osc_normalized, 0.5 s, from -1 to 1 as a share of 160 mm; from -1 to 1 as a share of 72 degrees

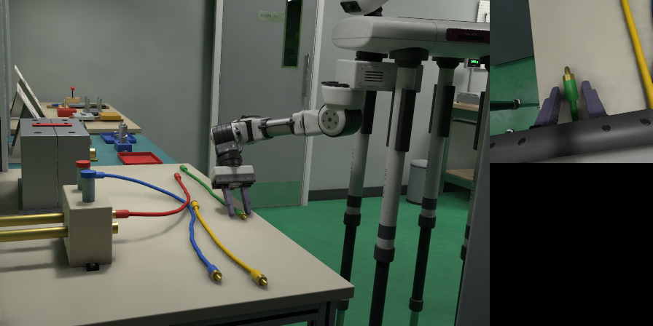R 556 240 866, -18 59 -79, 96 29 0, 34. Base. Camera 698 1577 1281, -11 -97 -21, -99 10 6

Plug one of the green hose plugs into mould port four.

[0.000, 0.000, 0.000, 0.000, 0.000, 0.000, 0.99, 0.000, 0.000, 0.000]
